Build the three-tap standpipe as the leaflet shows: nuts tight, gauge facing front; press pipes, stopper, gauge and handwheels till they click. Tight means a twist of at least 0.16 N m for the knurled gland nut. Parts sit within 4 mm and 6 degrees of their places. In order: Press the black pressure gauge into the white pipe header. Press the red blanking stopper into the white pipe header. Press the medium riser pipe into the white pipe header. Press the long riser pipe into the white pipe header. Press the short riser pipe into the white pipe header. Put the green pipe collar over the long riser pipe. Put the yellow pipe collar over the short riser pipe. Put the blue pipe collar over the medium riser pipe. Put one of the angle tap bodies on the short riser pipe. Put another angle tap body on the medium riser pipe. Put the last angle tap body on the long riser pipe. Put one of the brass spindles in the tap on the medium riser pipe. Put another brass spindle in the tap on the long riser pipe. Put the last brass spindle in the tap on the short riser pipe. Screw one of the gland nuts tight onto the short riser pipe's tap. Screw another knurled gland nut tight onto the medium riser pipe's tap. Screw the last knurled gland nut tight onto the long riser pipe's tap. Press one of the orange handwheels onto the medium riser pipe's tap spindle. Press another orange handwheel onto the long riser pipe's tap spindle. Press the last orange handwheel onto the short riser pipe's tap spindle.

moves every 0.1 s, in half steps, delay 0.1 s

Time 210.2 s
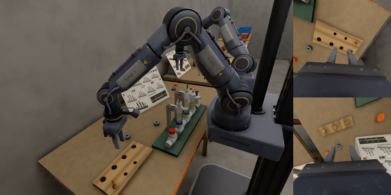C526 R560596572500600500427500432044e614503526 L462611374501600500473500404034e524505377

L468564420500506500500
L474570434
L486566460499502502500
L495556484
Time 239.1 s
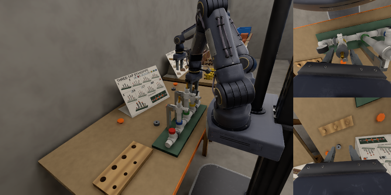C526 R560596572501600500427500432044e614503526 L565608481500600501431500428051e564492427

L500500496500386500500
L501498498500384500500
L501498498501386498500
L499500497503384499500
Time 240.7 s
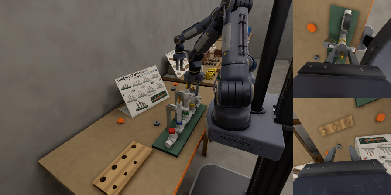C526 R560596572500600500427500432044e614503526 L565608481499600501589501454039e588493430

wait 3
L500500496
L501500494
hold
hold
L500500496498544499500
L500502496497588501500
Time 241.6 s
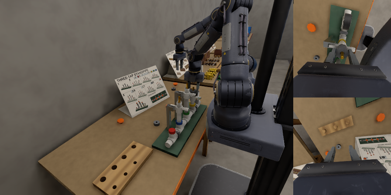C526 R560596572500600500427500432044e614503526 L565608481499600502589502454039e588493430

L500500496497610501500
L500500496500608500500
L500500496500610500500
L502500496500608500500
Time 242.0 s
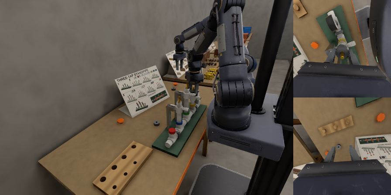C526 R560596572500600500427500432044e614503526 L565608481500600501539501408039e579491429

L502500496499608502500
L502500496499610502500
L502500496500608500500
L502500496500610500500
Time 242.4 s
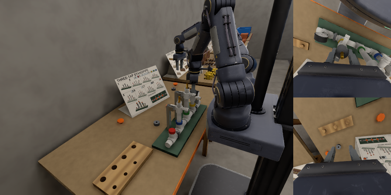C526 R560596572500600500427500432044e614503526 L565608481500600501463501407039e569491427

L502500496500610500500
L501500498499608502500
L501500498499610502500
L501500498500608500500
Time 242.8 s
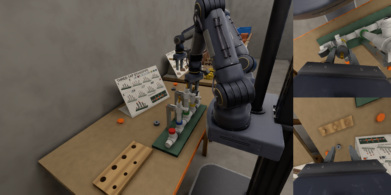C526 R560596572500600500427500432044e614503526 L565608481500600501408500461039e560492426

L501500498500608500500
L502500496500612500500
L504500497500610500500
L504500497500608500500
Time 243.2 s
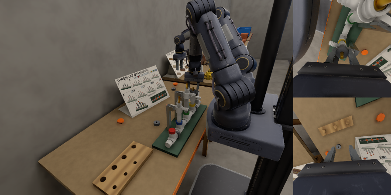C526 R560596572500600500427500432044e614503526 L565608481500600501407499538039e552495425

L504500497500608500500
L502500496500610500500
L502500496500608500500
L502500496500610500500
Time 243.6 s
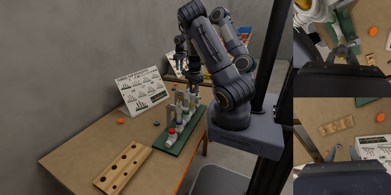C526 R560596572500600500427500432044e614503526 L565608481499600501460499592039e544498425

L502500496500610500500
L502500496499612502500
L502500496499612502500
L502500496497612501500
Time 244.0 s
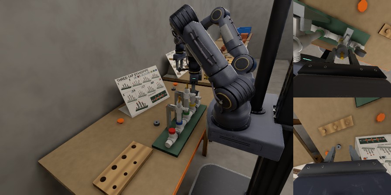C526 R560596572500600500427500432044e614503526 L565608481499600501536499593039e536502425

L502500496498610499500
L502500496500610500500
L502500496500612500500
L502500496500610500500
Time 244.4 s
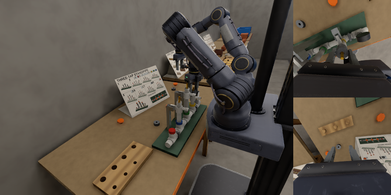C526 R560596572500600500427500432044e614503526 L565608481499600501592500540039e529508425

L501500498500610500500
L501500498500602500514
L501500498500568500512
hold
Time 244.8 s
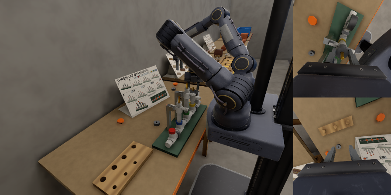C526 R560596572500600500427500432044e614503526 L565608481499600502593501464039e523513425

hold
L502500496500492500500
L501500498500454500500
L501498498500412500500
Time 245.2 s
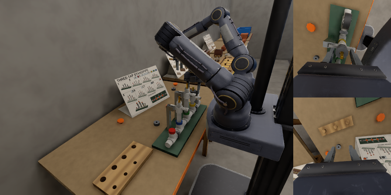C526 R560596572500600500427500432044e614503526 L565608481499600502589501455051e522514425

L501498498501390498500
L502498496501384498500
L502498496501386498500
L501498498501386498500
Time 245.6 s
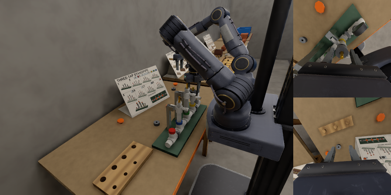C526 R560596572500600500427500432044e614503526 L565608481499600501597500524051e528509425

L499498497501384498500
L499498497500386500500
L501498498500386500500
L503498499501384498500
